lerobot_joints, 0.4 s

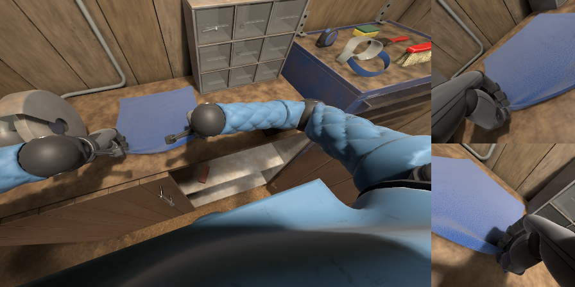R joints 66 24 -76 126 25 -106 83, 456 -51 866, 5 0 -100, 100 -1 5, 1, tips 18 42 121, 25 60 124, 6 60 123, -13 57 121. L joints 86 57 -95 136 35 -79 86, 459 199 867, 4 0 -100, -100 1 -4, 0, tips 18 -42 121, 25 -59 124, 6 -58 123, -13 -55 121. Torso joints 296. Camera 146 -21 1284, 51 -16 -84, -31 -95 0
{"right_j1.pos": 66.0, "right_j2.pos": 24.4, "right_j3.pos": -75.5, "right_j4.pos": 125.9, "right_j5.pos": 24.7, "right_j6.pos": -105.5, "right_j7.pos": 83.2, "right_grip.pos": 1, "right_thumb_x.pos": 18.1, "right_thumb_y.pos": 42.4, "right_thumb_z.pos": 120.5, "right_index_x.pos": 24.7, "right_index_y.pos": 60.4, "right_index_z.pos": 123.8, "right_middle_x.pos": 5.6, "right_middle_y.pos": 59.8, "right_middle_z.pos": 123.4, "right_ring_x.pos": -13.5, "right_ring_y.pos": 56.9, "right_ring_z.pos": 121.1, "left_j1.pos": 86.2, "left_j2.pos": 56.9, "left_j3.pos": -95.4, "left_j4.pos": 136.5, "left_j5.pos": 34.8, "left_j6.pos": -78.9, "left_j7.pos": 85.9, "left_grip.pos": 0, "left_thumb_x.pos": 18.1, "left_thumb_y.pos": -42.4, "left_thumb_z.pos": 120.8, "left_index_x.pos": 24.6, "left_index_y.pos": -58.8, "left_index_z.pos": 123.9, "left_middle_x.pos": 5.6, "left_middle_y.pos": -58.0, "left_middle_z.pos": 123.3, "left_ring_x.pos": -13.3, "left_ring_y.pos": -55.4, "left_ring_z.pos": 121.0, "t1.pos": 295.7}

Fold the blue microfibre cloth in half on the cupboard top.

{"right_j1.pos": 66.4, "right_j2.pos": 24.1, "right_j3.pos": -74.8, "right_j4.pos": 126.6, "right_j5.pos": 25.8, "right_j6.pos": -107.0, "right_j7.pos": 83.2, "right_grip.pos": 0, "right_thumb_x.pos": 18.2, "right_thumb_y.pos": 50.4, "right_thumb_z.pos": 117.5, "right_index_x.pos": 23.7, "right_index_y.pos": 51.6, "right_index_z.pos": 120.9, "right_middle_x.pos": 5.6, "right_middle_y.pos": 56.4, "right_middle_z.pos": 122.2, "right_ring_x.pos": -13.5, "right_ring_y.pos": 56.1, "right_ring_z.pos": 121.2, "left_j1.pos": 86.9, "left_j2.pos": 57.2, "left_j3.pos": -94.9, "left_j4.pos": 137.4, "left_j5.pos": 36.3, "left_j6.pos": -80.0, "left_j7.pos": 85.8, "left_grip.pos": 1, "left_thumb_x.pos": 19.1, "left_thumb_y.pos": -51.0, "left_thumb_z.pos": 117.6, "left_index_x.pos": 23.6, "left_index_y.pos": -49.7, "left_index_z.pos": 120.7, "left_middle_x.pos": 5.6, "left_middle_y.pos": -55.3, "left_middle_z.pos": 122.3, "left_ring_x.pos": -13.3, "left_ring_y.pos": -53.7, "left_ring_z.pos": 121.0, "t1.pos": 295.4}
